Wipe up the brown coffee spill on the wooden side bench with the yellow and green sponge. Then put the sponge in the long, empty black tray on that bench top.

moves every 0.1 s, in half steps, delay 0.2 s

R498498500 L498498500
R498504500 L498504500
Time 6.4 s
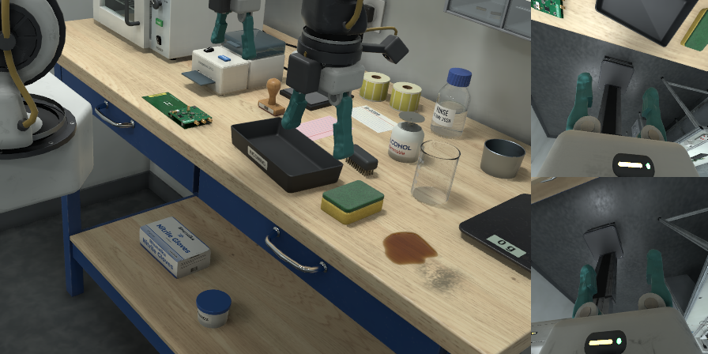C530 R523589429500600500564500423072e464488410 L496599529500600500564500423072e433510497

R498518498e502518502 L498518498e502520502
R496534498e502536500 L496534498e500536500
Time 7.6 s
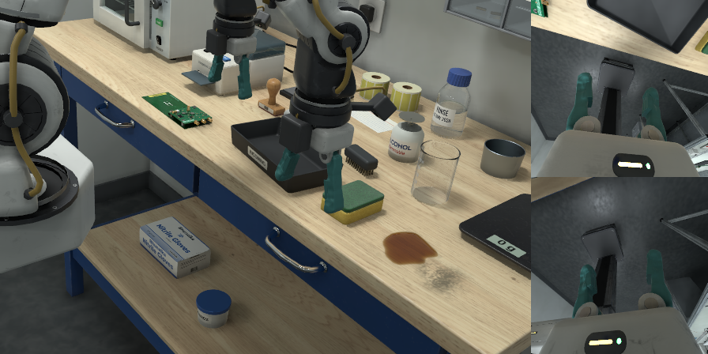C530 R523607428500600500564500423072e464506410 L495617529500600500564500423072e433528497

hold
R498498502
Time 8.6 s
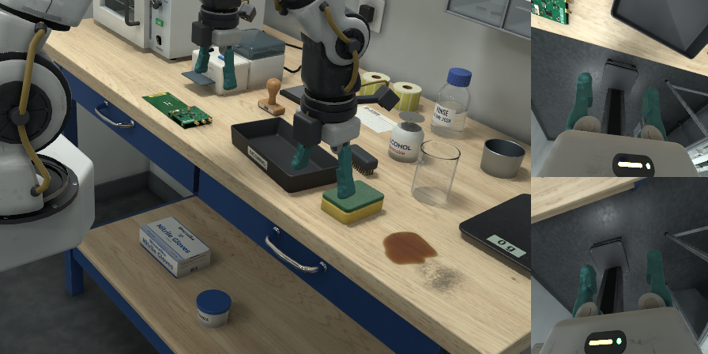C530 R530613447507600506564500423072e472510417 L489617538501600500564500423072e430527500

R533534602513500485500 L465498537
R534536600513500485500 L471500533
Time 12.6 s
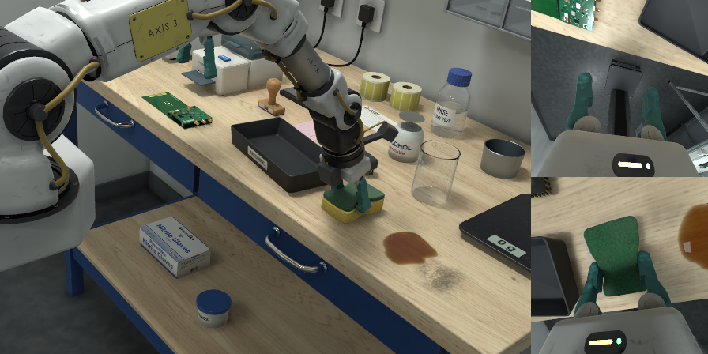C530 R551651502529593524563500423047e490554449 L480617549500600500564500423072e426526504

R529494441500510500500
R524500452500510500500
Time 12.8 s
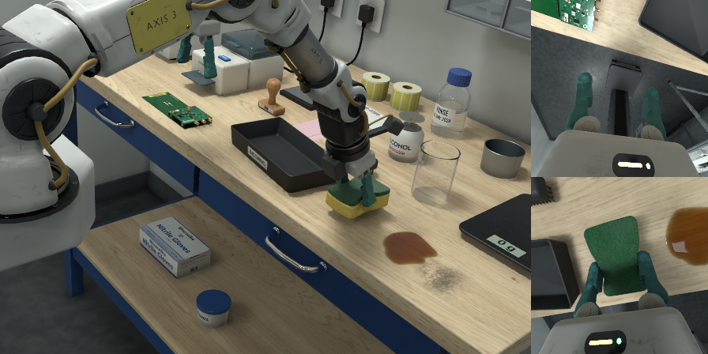C530 R553646499530593523561500421047e490550447 L479617549500600500564500423072e426526504

R512502471
hold
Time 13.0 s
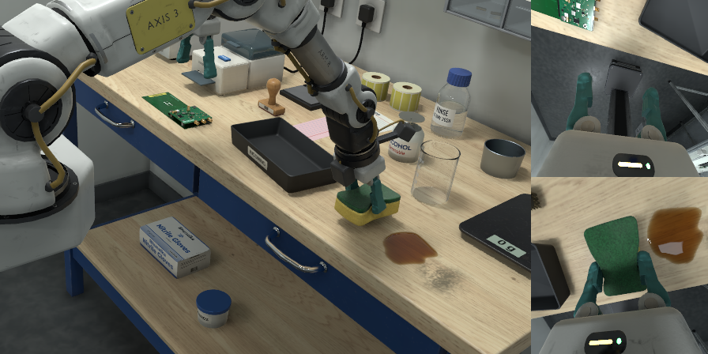C530 R556646494531592522559500419047e492548445 L479617549500600500564500423072e426526504

hold
hold
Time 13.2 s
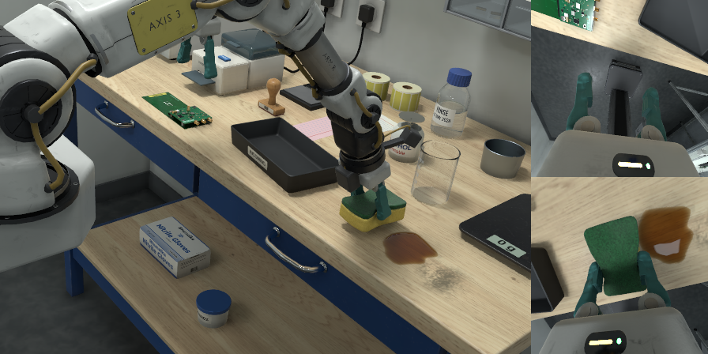C530 R558647491531593521557500418047e493548443 L480617549500600500564500423072e426526505

hold
R507516485
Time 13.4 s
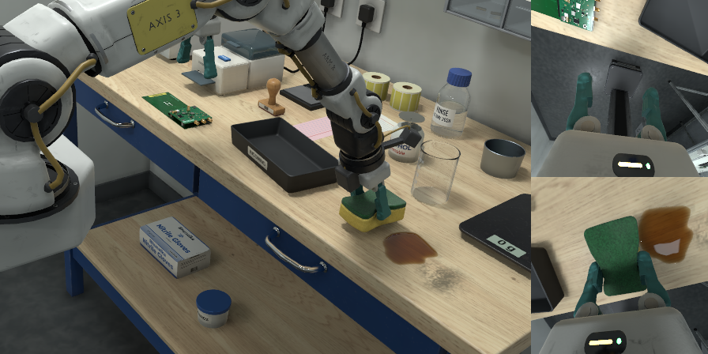C530 R558647491531593521557500418047e493548443 L480617549500600500564500423072e426526504

R514534471
R523534458
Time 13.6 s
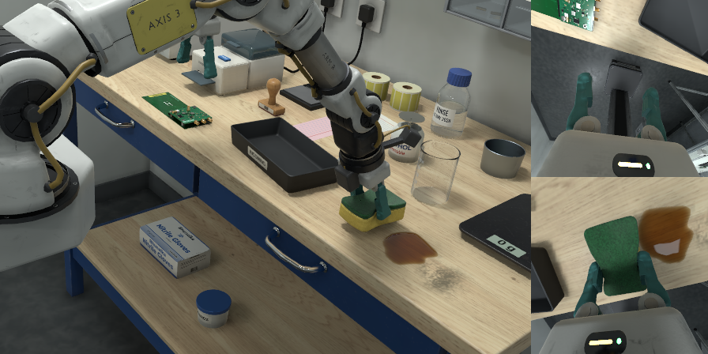C530 R558647491531593521557500418047e493548443 L479617549500600500564500423072e426526504

R528516454
R532504449
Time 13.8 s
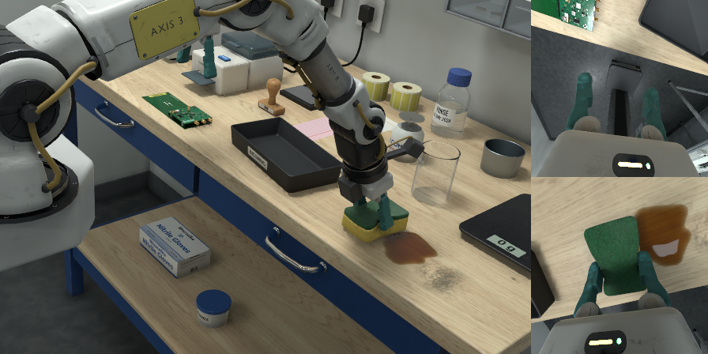C530 R560651487531593521557499418047e495550443 L479617549500600500564500423072e426526504

R532502445
R534500445
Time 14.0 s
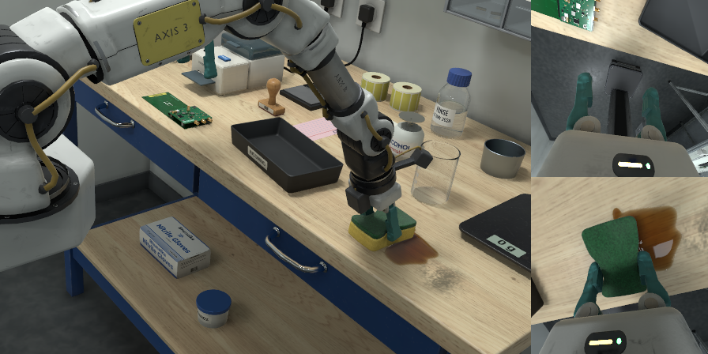C530 R563652483531593521557500418047e497551440 L479617549500600500564500423072e426526505

R536500445
R534500447
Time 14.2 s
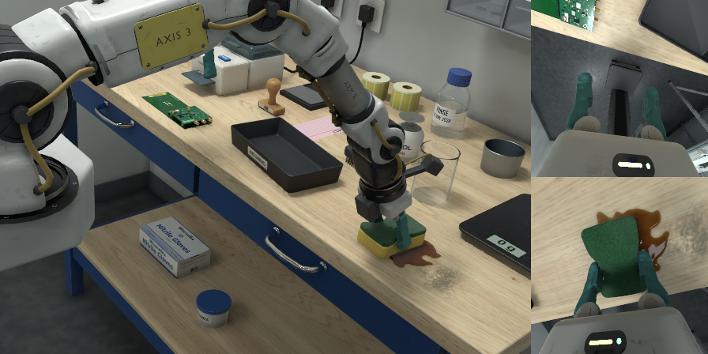C530 R566652478531593521557500418047e499551437 L479617549501600500564500423072e426526505

R536500449
R539500461
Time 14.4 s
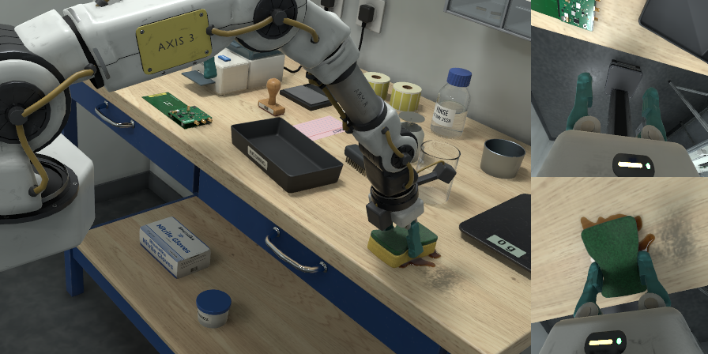C530 R569652473531593521557500418047e502552433 L479617549500600500564500423072e426526505

R542500476
R542498503 L498498500
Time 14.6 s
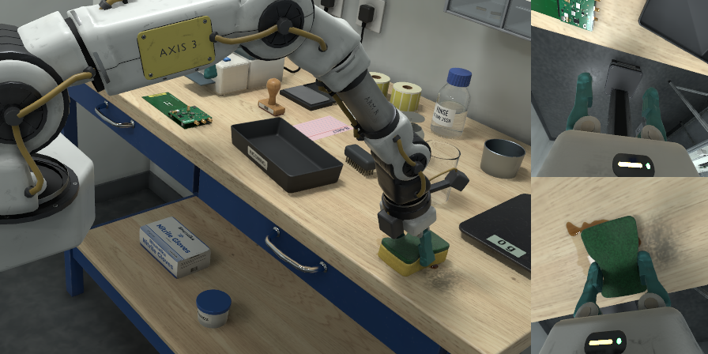C530 R573652468531593521557500418047e504552430 L479617549500600500564500423072e426526505

R534498527
R512500545
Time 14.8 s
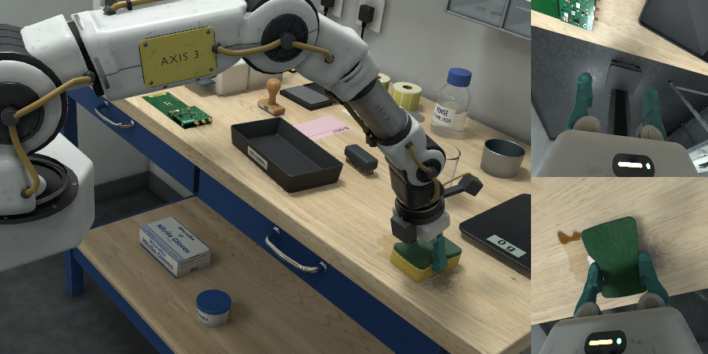C530 R577652467531593521557500418047e505555428 L479617548500600500564500423072e426526505

R486500553
R468498553
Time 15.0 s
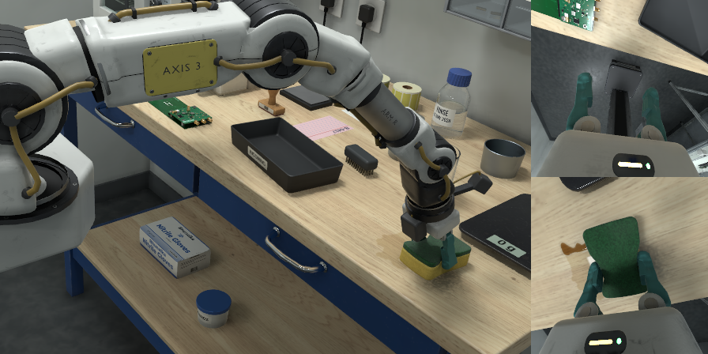C530 R580652469531593521557500418047e506560428 L480617549500600500564500423072e426526505

R460498553
R460498553
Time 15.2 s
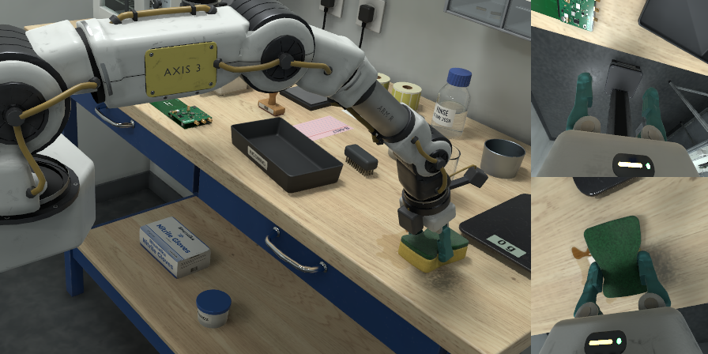C530 R579652475531593521557500418047e505562431 L480617549500600500564500423072e426526505

R460500553
R460500553
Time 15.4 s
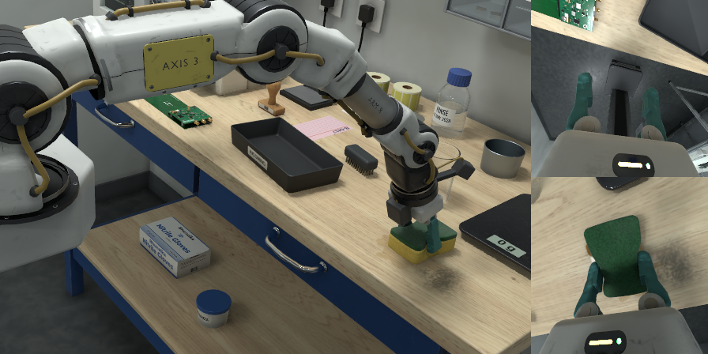C530 R576652480531593521557499418047e503561434 L479617549500600500564500423072e426526505

R462496549
R462482547500502500500
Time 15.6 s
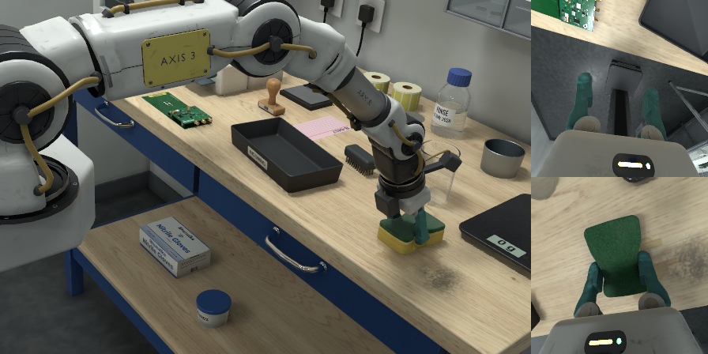C530 R573652484531593521557499418047e501561438 L479617549500600500564500423072e426526505

R460464545
R456440546500502500500
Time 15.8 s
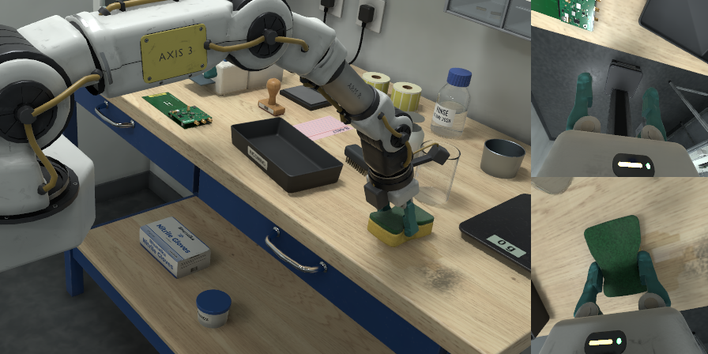C530 R569652490531593521557499418047e499560441 L480617549500600500564500423072e426526505

R448426550500502500500
R437428561500504500500
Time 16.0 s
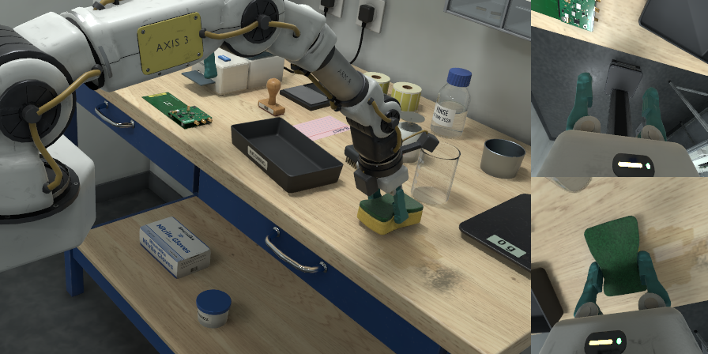C530 R565648495532593521556499417047e496558443 L480617549500600500564500423072e426526505

R430446570
R422470579500502502500
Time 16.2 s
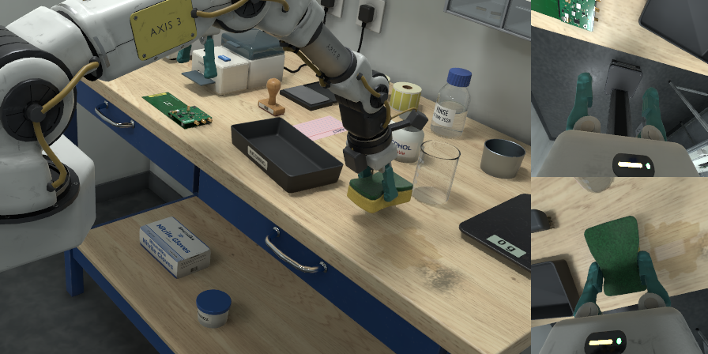C530 R561642499532593521556499417047e492552446 L480617549500600500564500423072e426526505

R419488583500502502500
R419498583500504500500
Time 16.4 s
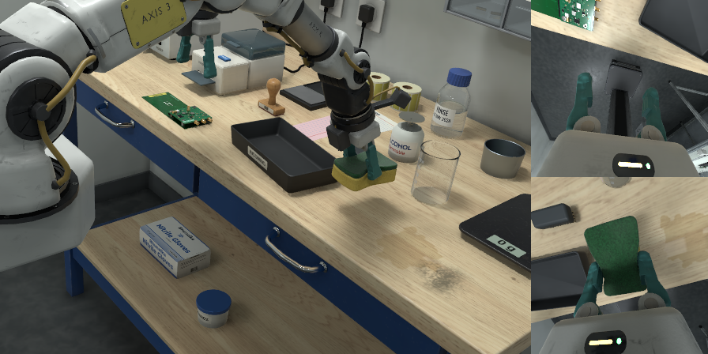C530 R552636507532593520555499416047e487548449 L479617549500600500564500423072e426526505

R420500579
R431498566
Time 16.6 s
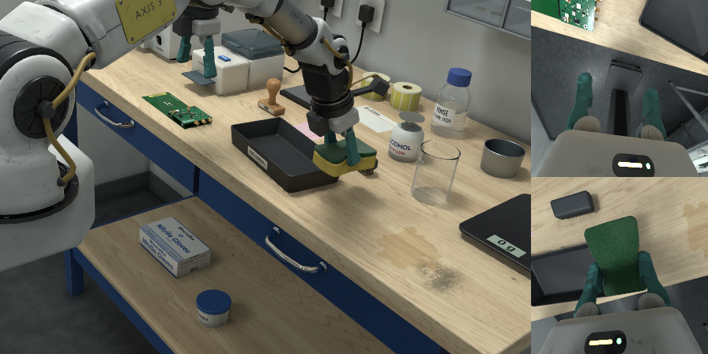C530 R544636516531593520554500416047e483548453 L479617549500600500564500423072e426526505

R444500551500502500500
R468498527
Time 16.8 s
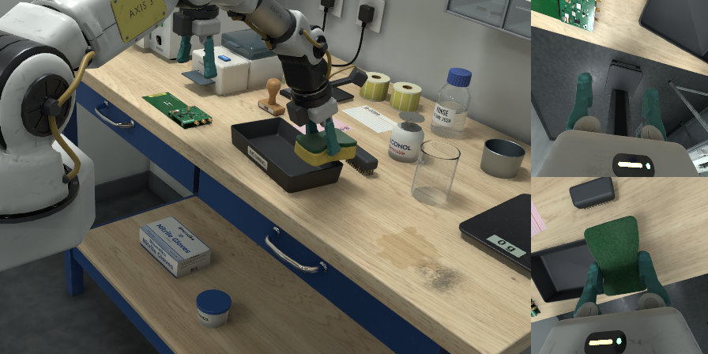C530 R539636522532593519553499415047e478550457 L479617549500600500564500423072e426526505

hold
R500498498
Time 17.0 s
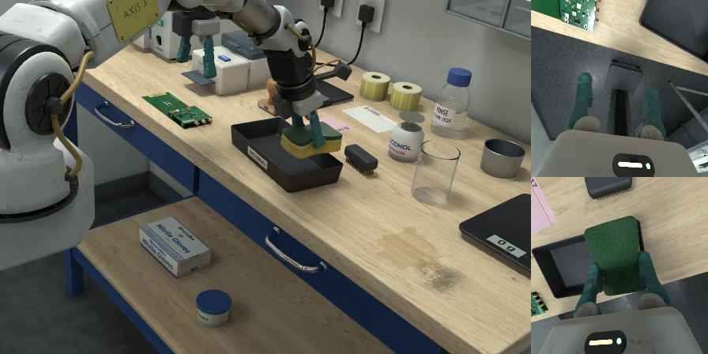C530 R532636528532593519552499415047e474553460 L479617549500600500564500423072e426526505

hold
R500498498502500500500
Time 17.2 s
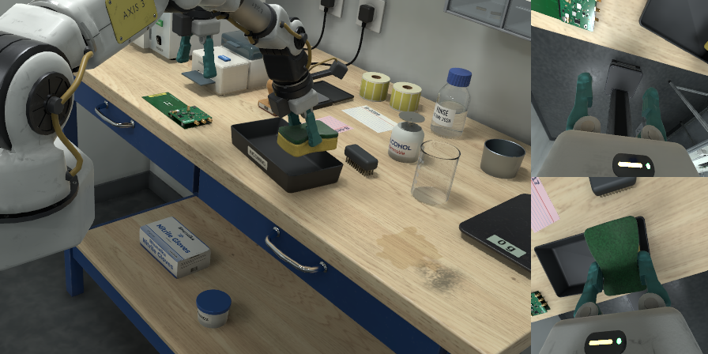C530 R531636529532593519552499415047e473553461 L479617549500600500564500423072e426526505

hold
hold
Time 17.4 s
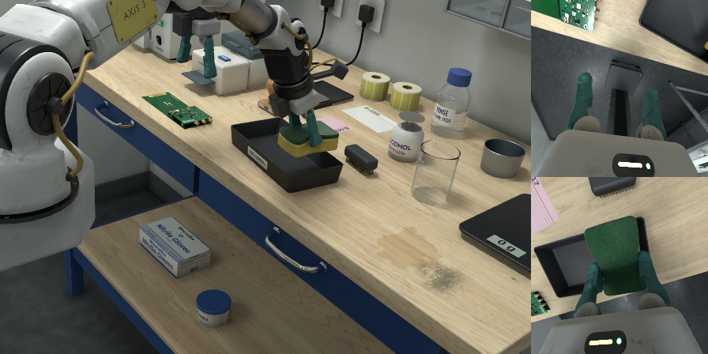C530 R531636529532593519552499415047e474554461 L479617549500600500564500423072e426526505

hold
R483508515
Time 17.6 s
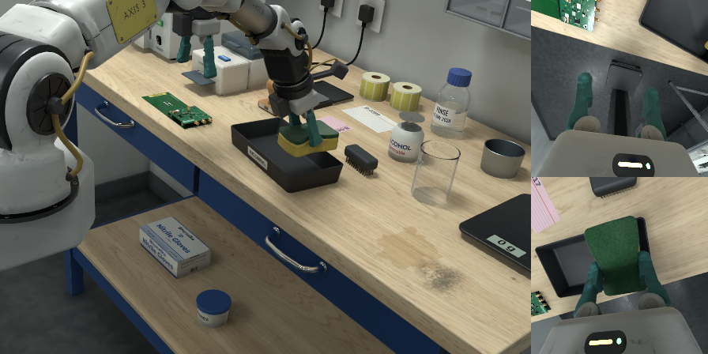C530 R531636529532593520552500415047e474553461 L479617549500600500564500423072e426526505

R471520533
R471542533
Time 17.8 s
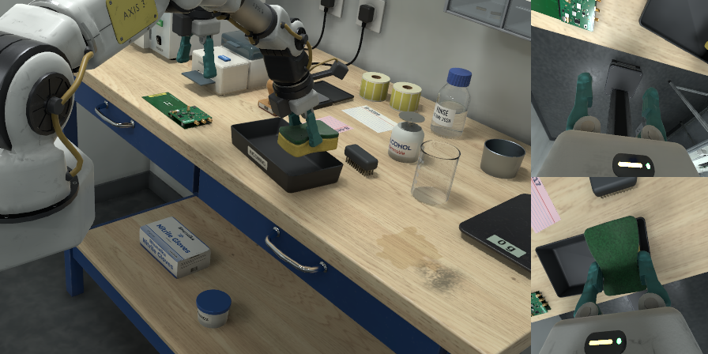C530 R531636529532593520552500415047e474553461 L479617549500600500564500423072e426526505

R481554518
R492560505
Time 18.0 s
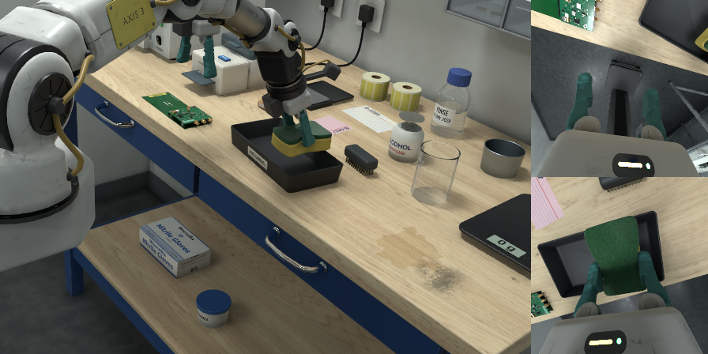C530 R528639534532593519552500415047e473557462 L479617549500600500564500423072e426526505

R498554498500500500525 L500498496
R500532496
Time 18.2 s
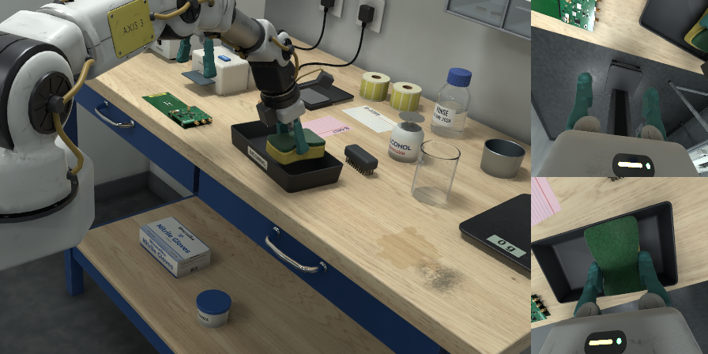C530 R527645535532593519552500415047e472563463 L479617549501600500564500423072e426526505

R500512496
R498500496
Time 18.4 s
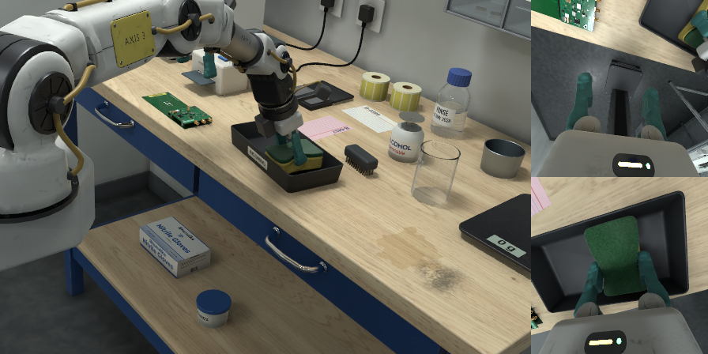C530 R527650535532593519552499415047e473569463 L479617549500600500564500423072e426526505

hold
hold
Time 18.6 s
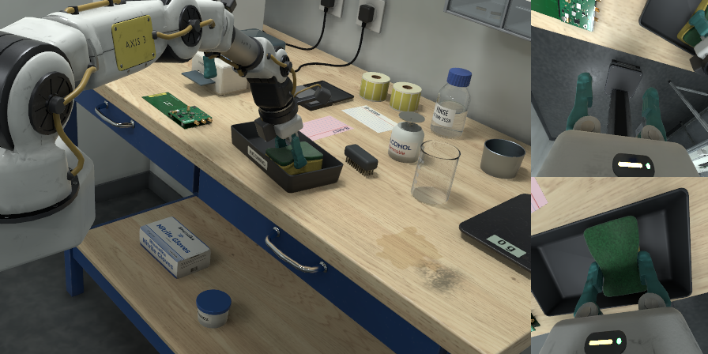C530 R527651535532593519552499415053e473570463 L479617549500600500564500423072e426526505

hold
hold
